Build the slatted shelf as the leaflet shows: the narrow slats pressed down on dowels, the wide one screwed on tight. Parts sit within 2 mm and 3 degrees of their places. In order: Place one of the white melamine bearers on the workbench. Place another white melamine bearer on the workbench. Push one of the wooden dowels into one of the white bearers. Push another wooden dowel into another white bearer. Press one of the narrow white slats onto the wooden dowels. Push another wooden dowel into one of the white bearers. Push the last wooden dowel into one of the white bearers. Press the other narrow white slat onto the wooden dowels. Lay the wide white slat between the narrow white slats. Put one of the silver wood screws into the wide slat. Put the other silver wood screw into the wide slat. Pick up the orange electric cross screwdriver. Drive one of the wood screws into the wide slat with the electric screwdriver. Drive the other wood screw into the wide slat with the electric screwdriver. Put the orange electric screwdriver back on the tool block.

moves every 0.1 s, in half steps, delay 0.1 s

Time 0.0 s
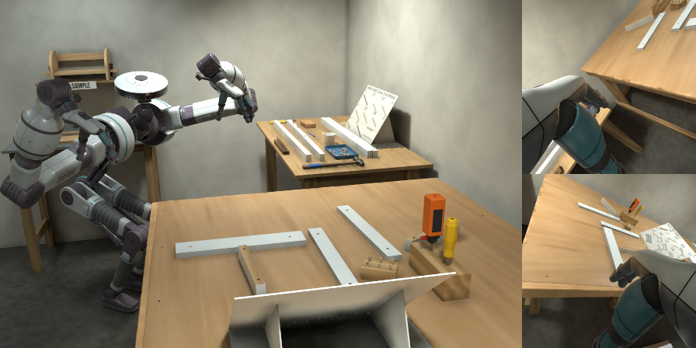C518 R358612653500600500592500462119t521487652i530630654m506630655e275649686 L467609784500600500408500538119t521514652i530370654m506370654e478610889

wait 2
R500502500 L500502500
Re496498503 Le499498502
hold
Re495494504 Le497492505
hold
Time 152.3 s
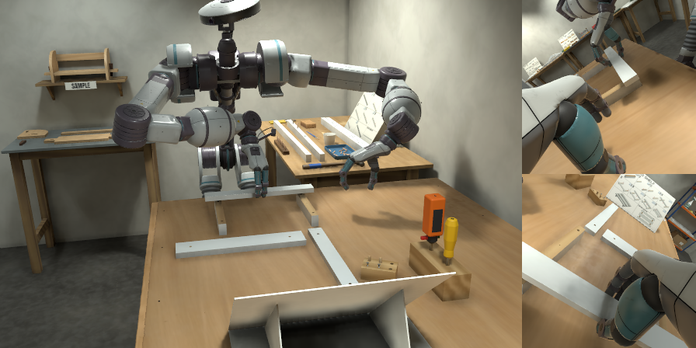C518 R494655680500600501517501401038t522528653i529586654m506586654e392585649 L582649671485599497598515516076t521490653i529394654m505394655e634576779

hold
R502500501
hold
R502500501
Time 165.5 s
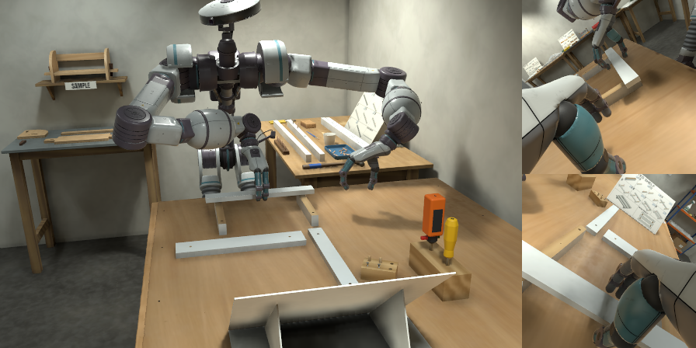C518 R494657681500600499518499402066t521515653i530601654m505601654e392586649 L582649671485599497598515516076t521490653i529394654m505394655e634576779

R497446489500494500500
R491446479500486500500
R486462467502478501500
R480482456502470501500e422450511
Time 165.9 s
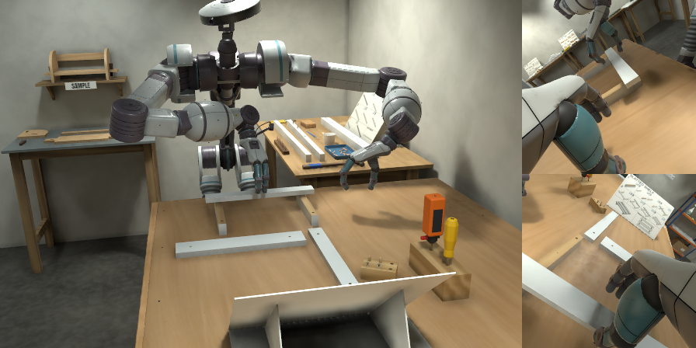C518 R493648679500600499522499403066t521515653i530601654m505601654e388579648 L582649671485599497598515516076t521490653i529394654m505394655e634576779

R480496449500466500500
R479498446500464500500
R481496447501464498500e413460528
R480498449501464498500
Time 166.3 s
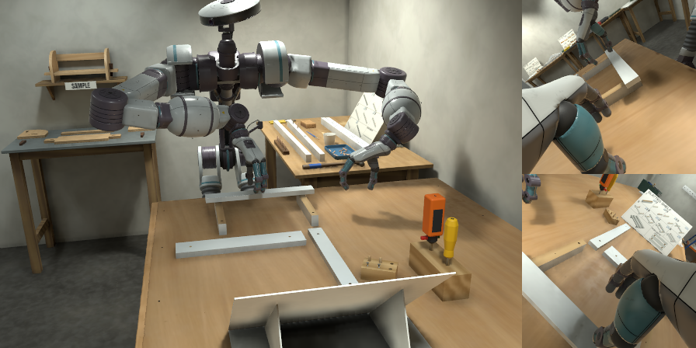C518 R489646669499600499544499410066t521515653i530601654m505601654e372570651 L582649671485599497598515516076t521490653i529394654m505394655e634577780

R480502449501464498500
R480504449501464498500
R479502446501464498500e442466528
R479500446503466499500
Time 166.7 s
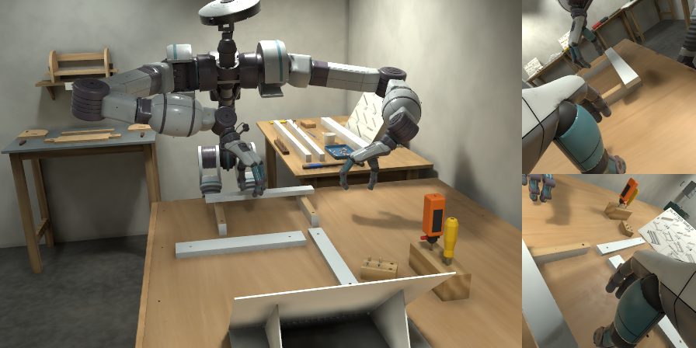C518 R486645658499600499566499425066t521515653i530601654m505601654e357563657 L582649671485599497598515516076t521490653i529394654m505394655e634576780

R477500449503466499500
R477506454501464498500
R474510459501464498500
R473512465500464500500e487460511
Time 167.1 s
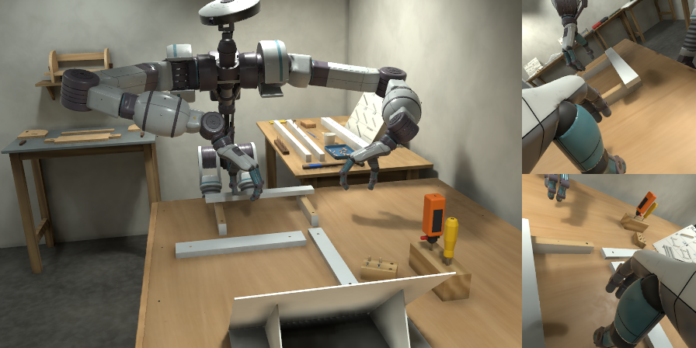C518 R481646648500600499583500444066t521515653i530601654m505601654e349556661 L582649671485599497598515516076t521490653i529394654m505394655e634576779

R474512468500464500500
R476510469502466501500
R476512469503466499500e501470503
R476508469502466501500e494494503
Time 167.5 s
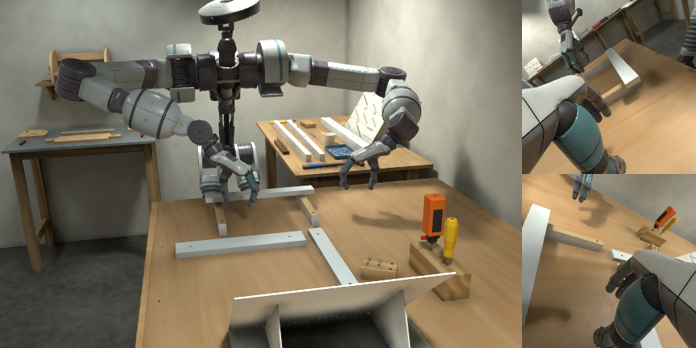C518 R475648641500600499595500467066t521515653i530601654m505601654e347547663 L582649671485599497598515516076t521490653i529394654m505394655e634576779

R473510470502464501500
R475510471502464501500
R477506467500464500500
R477516472500466500500e495542502
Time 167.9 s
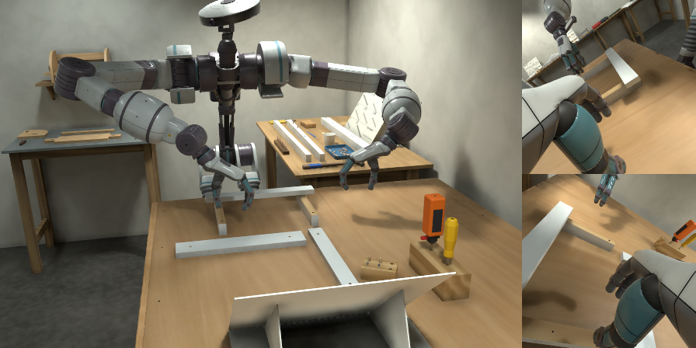C518 R470650635500600500600500492066t521515653i530601654m505601654e346548664 L582649671485599497598515516076t521490653i529394654m505394655e634577780

R481532476500470500500
R486546484500478500500
R492560494502488501500
R498552495e511530492
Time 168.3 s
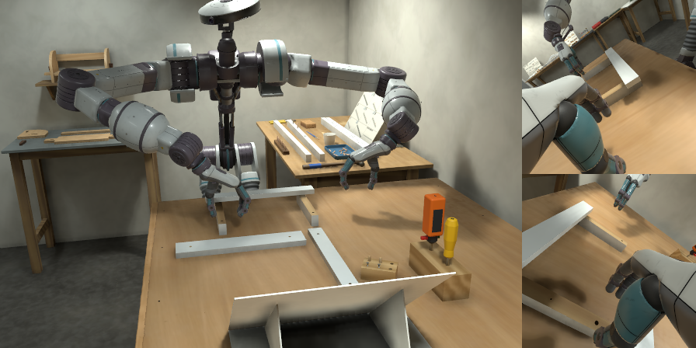C518 R466656630500600500599500514066t521515653i530601654m505601654e345558664 L582650671485599497598515516076t521490653i529394654m505394655e634576779

R498544499500498500500
R497532501
R499514502
hold
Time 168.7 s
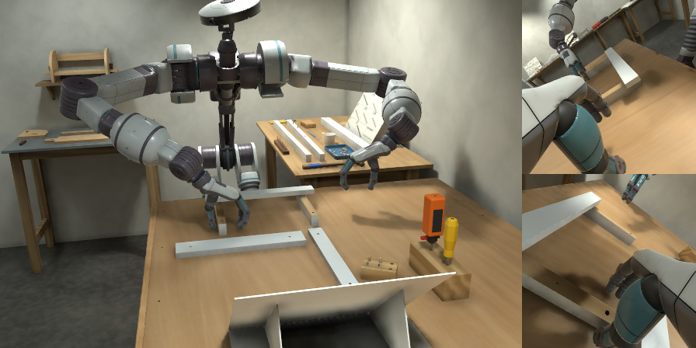C518 R466665630500600500599500516066t521515653i530601654m505601654e347564663 L582649671485599497598515516076t521490653i529394654m505394655e634576780

hold
hold
R503500499
R504500500
R506500501
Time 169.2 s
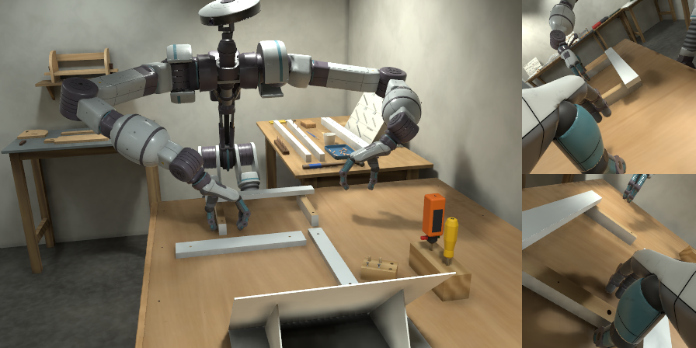C518 R466666630500600500599500516066t521515653i530601654m505601654e347564663 L582649671485599497598515516076t521490653i529394654m505394655e634576779

R506500501
hold
hold
hold
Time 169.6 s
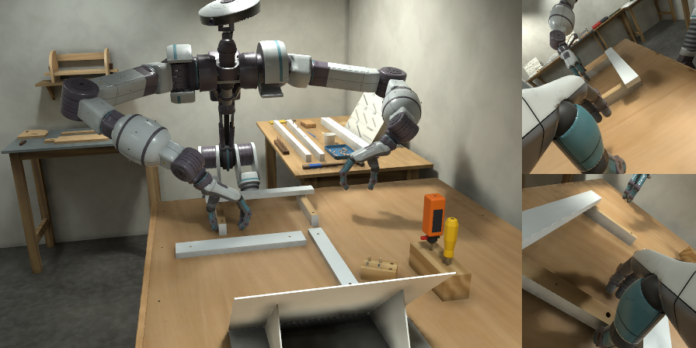C518 R467666630500600500599500516066t521515653i530601654m505601654e348564662 L582649671485599497598515516076t521490653i529394654m505394655e634576779

R502500501
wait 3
R502500501
R504500502
hold
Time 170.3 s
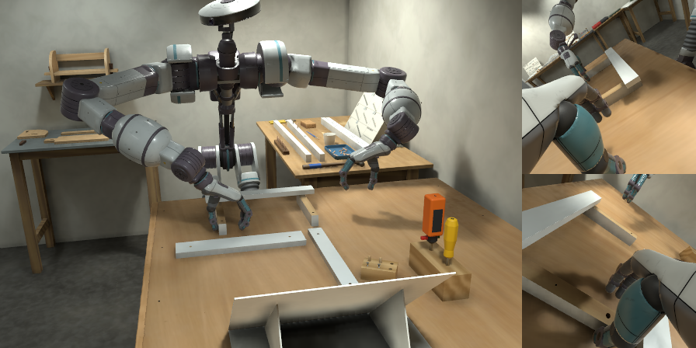C518 R467666630500600500599500516066t521514653i530601654m505601654e348564662 L582649671485599497598515516076t521490653i529394654m505394655e634576779

hold
Rt500501500
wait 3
R503500499
Rt501501500
hold
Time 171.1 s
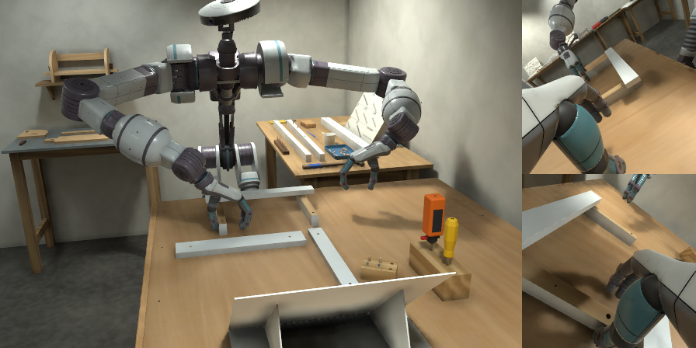C518 R468666630500600500599500516066t521514653i530601654m505601654e348564662 L582649671485599497598515516076t521490653i529394654m505394655e634576779

hold
R487500500e493492505
R474498498
R469498495
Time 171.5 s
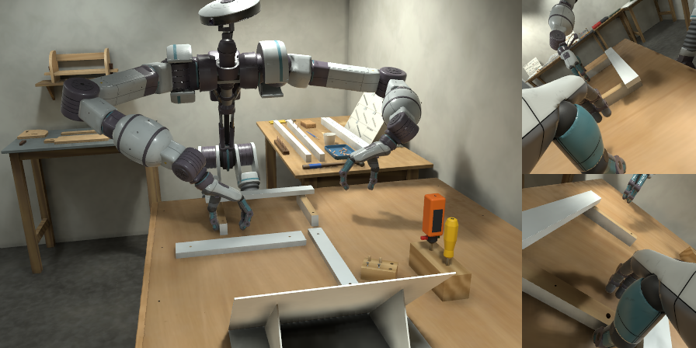C518 R467666630500600500599500516065t522515653i530601654m505601654e348564662 L582649671485599497598515516076t521490653i529394654m505394655e634576779

R471504496
R474502493
R480500496
R485500499 L500500500
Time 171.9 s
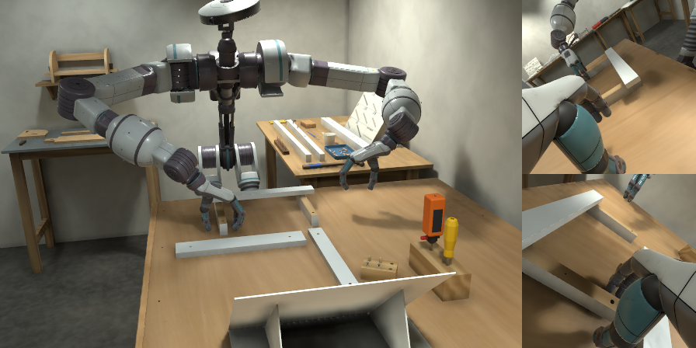C518 R461666629500600500599500516065t522515653i530601654m505601654e344564665 L582649671485599497598515516076t521490653i529394654m505394655e634576779

R489500499
R494500499
hold
hold
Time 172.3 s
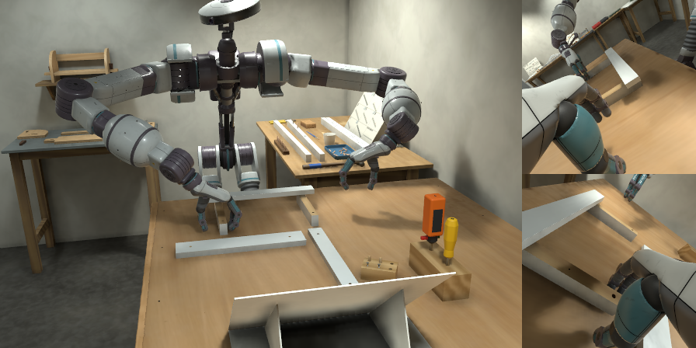C518 R459666629500600500599500516065t522515653i530601654m505601654e342565666 L582649671485599497598515516076t521490653i529394654m505394655e634576779

hold
R497500501
hold
R497500501
hold
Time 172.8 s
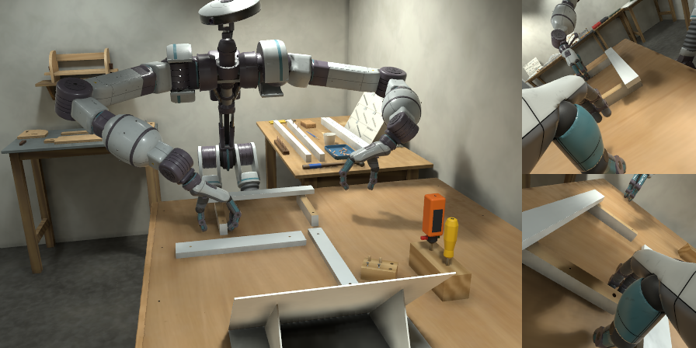C518 R458666629500600500599500516065t522515653i530601654m505601654e342565667 L582649671485599497598515516076t521490653i529394654m505394655e634576779

hold
hold
hold
R498500499
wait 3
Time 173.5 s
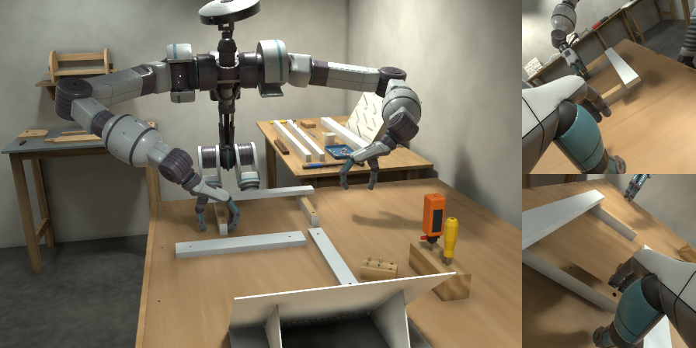C518 R458666629500600500599500516065t522515653i530601654m505601654e341565667 L582649671485599497598515516076t521490653i529394654m505394655e634576779

R498500499
R496498498
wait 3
R512494502 L486496504t500495500i500504500m500504500
R522484505e515482490 L472490510t500491500i500508500m500507500
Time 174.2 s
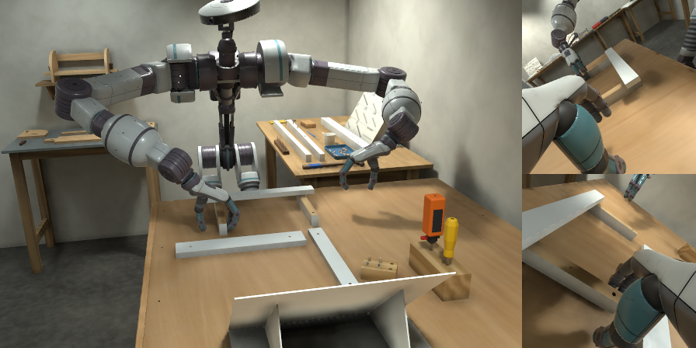C518 R457666629500600500599500516065t522515653i530601654m505601654e341565667 L582649671485599497598515516076t521490653i529394654m505394655e634576779

R520468504 L459484514t500489500i500510500m500510500
R511456501 L449480518t500489500i501511500m500511500
R504450502 L442480519t500490500i501511500m500511499
R504446502 L441476516t500491500i500511500m500511500
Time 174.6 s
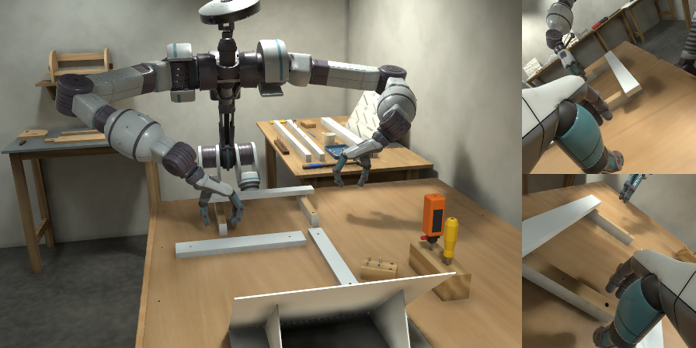C518 R461660629500600500599500516065t522515653i530601654m505601654e343561666 L574647674485599497598515516054t521479653i530405654m505404655e634574781

R502448501e494470503 L445480514t500491500i500511500m500511500
R502456501 L455484512t500491500i500511500m500511500
R500474500 L475492509t500490500i500511500m500511500
R500490500 Lt500490500i500505500m500506500
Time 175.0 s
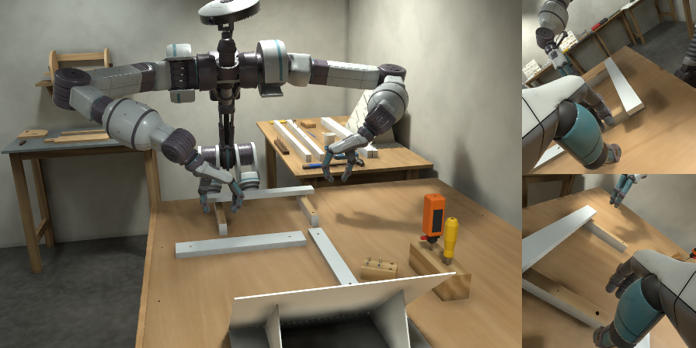C518 R461649630500600500599500516065t522515653i530601654m505601654e341556667 L563643677486599497598515516029t522468653i530419655m505418655e635574782

Lt500491500i500505500m500505500
Lt500497499i500504499m500503499
L500500500t501486495i499513496m501508497
R500500504t500502500i500498500m501498500 L497500501t500499500i500501500m500502500
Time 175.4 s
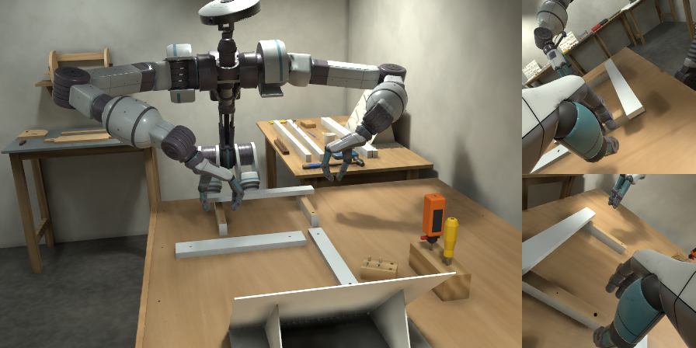C518 R461648630500600500599500516065t522515653i530601654m505601654e341555667 L562642678485599497598515516010t522458653i530428654m505426654e635573782

R498498521t500505500i500495500m501495500 L485502503501500498500t500493498i500503499m500502499
R495496540t500508500i500491500m500492500 L471502507502500496500t499507502i500495502m500498501
R489494555t500510500i500490500m500490500e477486517 L459502514501500494500t500503501
R488492566t499511500i500489500m500489500 L450502521500500491500t501495499i500503499m500502500
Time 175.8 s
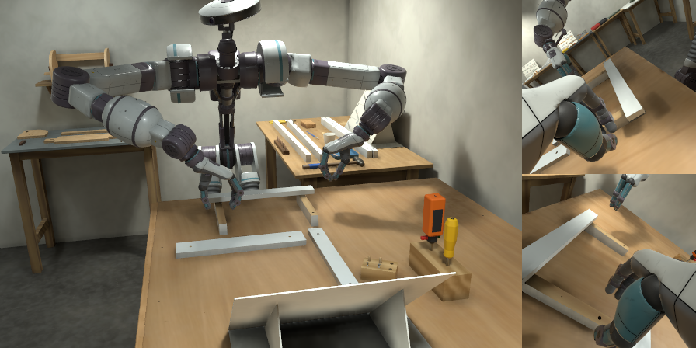C518 R461648634500600500599500516056t522519653i530596654m506596654e339555668 L559643678486599498598514516002t522452651i530431653m506429653e635574781

R487492577t499510500i500489500m500489500 L443506522500500491500t500502501i500499501m500499501
R486492586t500510500i500489500m500489500e470484527 L441504518502500492500t500498500i500502500m500501500
R487494593t500510500i500489500m500489500 L439504517502500492500t499504502i500496501m500498501
R487492593t500511500m500493500 L441502518501500494500i500498500
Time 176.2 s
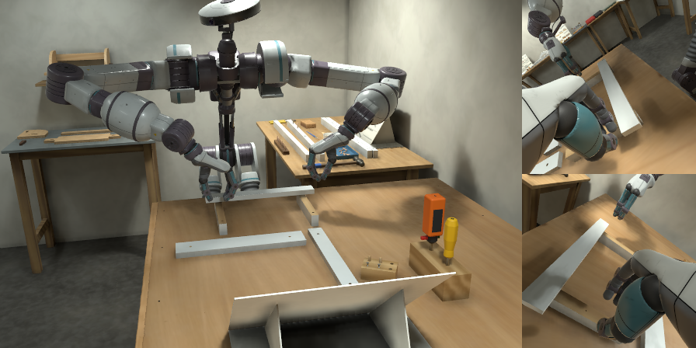C518 R458646649500600500599500516030t521532654i530582655m506582654e333552673 L548644683493600499598507516004t522454652i530430654m506429654e634577779

R487494588t500506500i500495500m500495500e473492526 L443502517501500494500
R487492579t500504500i500496500m500496500 L450500514501500494500t500501500
R491496568t500503499m500498500 L457506509501500494500
R492504557t501511497i500493498m500496499 L466516509
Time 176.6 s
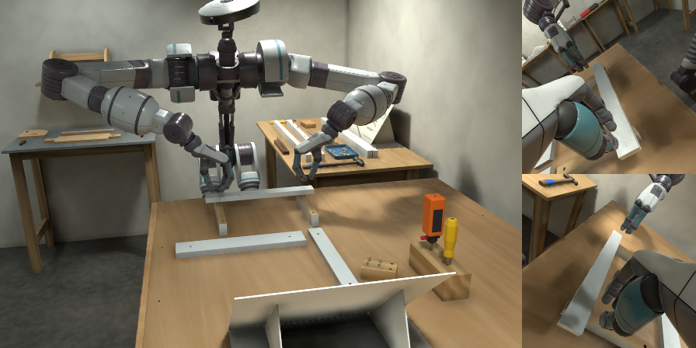C518 R456645667500600499599500516013t521541654i530574655m506574655e327549679 L537644686498600500599502516008t521456654i530428654m506428655e633581774

R497512535t500502500i500499500m500499500e496502503 L480518503
R499520515t500506499i500496499m500498499 L493520501500502500500e499504493
R501516503t499496501i500503501m500501500 L500514500
L504502497498500499500
